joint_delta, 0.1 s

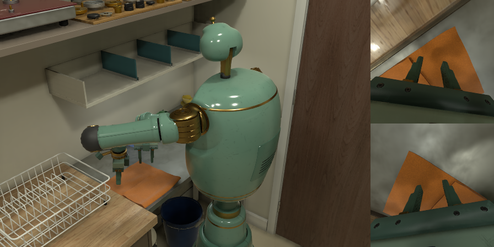R joints 47 -4 -61 74 77 -119 -35, 426 54 916, 2 4 -100, -70 -71 -4, 44. L joints 86 43 -116 104 91 -74 -47, 425 234 917, 6 7 -100, 69 -72 0, 40. Torso joints 435. Base. Camera -634 1103 1919, 54 -69 -48, -79 -61 -1

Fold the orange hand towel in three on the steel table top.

R509492520464501512541498 L507482499460537495550500
